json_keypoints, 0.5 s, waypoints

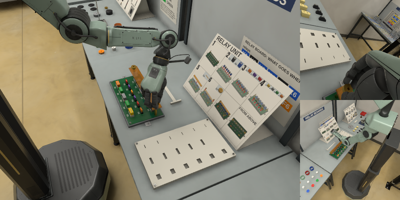R 535 -266 90, 1 -1 -100, -83 -56 0, 16, tips 20 38 148, 31 73 150, 8 73 150, -14 52 68. Base. Camera 227 -876 784, 30 64 -71, 91 -42 -1
{"arm": {"points": [533.8, -264.5, 210.3, 549.7, -255.9, 90.3, 519.5, -276.3, 90.4], "thumb": [19.8, 37.6, 148.1], "index": [31.2, 73.0, 150.0], "middle": [8.3, 73.4, 149.6], "ring": [-13.6, 52.0, 67.8]}, "base": [0.0, 0.0, 0.000]}

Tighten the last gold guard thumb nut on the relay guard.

{"arm": {"points": [535.1, -265.7, 211.1, 545.4, -264.6, 91.0, 523.7, -267.7, 91.2], "thumb": [22.1, 51.0, 144.3], "index": [29.8, 65.9, 147.9], "middle": [7.6, 67.2, 147.2], "ring": [-13.6, 52.1, 67.8]}, "base": [0.1, 0.0, 0.000]}
